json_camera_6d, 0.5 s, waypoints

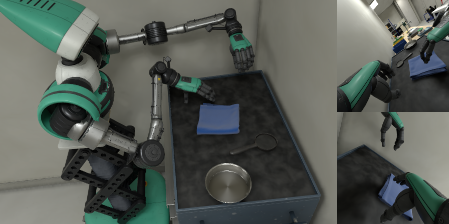R 130 -58 1226, 37 69 62, 92 -19 -35, 96, tips 15 -12 123, 21 106 124, 4 106 125, -13 107 122, -28 104 102. L 294 -186 1219, 17 91 37, -9 -36 93, 41, tips 15 -19 124, 21 -75 125, 4 -75 125, -13 -75 122, -28 -78 109. Camera 889, -13 -71 -69
{"right": {"position": [0.130, -0.058, 1.226], "rotation": [0.121, -0.698, 0.706, 0.919, -0.190, -0.345], "gripper": 0.096, "thumb": [0.015, -0.012, 0.123], "index": [0.021, 0.106, 0.124], "middle": [0.004, 0.106, 0.125], "ring": [-0.013, 0.107, 0.122], "little": [-0.028, 0.104, 0.102]}, "left": {"position": [0.294, -0.186, 1.219], "rotation": [-0.981, 0.195, -0.022, -0.092, -0.360, 0.928], "gripper": 0.041, "thumb": [0.015, -0.019, 0.124], "index": [0.021, -0.075, 0.125], "middle": [0.004, -0.075, 0.125], "ring": [-0.013, -0.075, 0.122], "little": [-0.028, -0.078, 0.109]}}

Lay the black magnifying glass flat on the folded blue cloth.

{"right": {"position": [0.161, -0.050, 1.178], "rotation": [-0.114, -0.661, 0.742, 0.956, -0.277, -0.100], "gripper": 0.096, "thumb": [0.015, -0.012, 0.123], "index": [0.021, 0.106, 0.124], "middle": [0.004, 0.107, 0.125], "ring": [-0.013, 0.107, 0.122], "little": [-0.028, 0.105, 0.102]}, "left": {"position": [0.294, -0.186, 1.219], "rotation": [-0.981, 0.194, -0.022, -0.092, -0.360, 0.928], "gripper": 0.041, "thumb": [0.015, -0.019, 0.124], "index": [0.021, -0.075, 0.125], "middle": [0.004, -0.075, 0.126], "ring": [-0.013, -0.075, 0.122], "little": [-0.028, -0.078, 0.109]}}
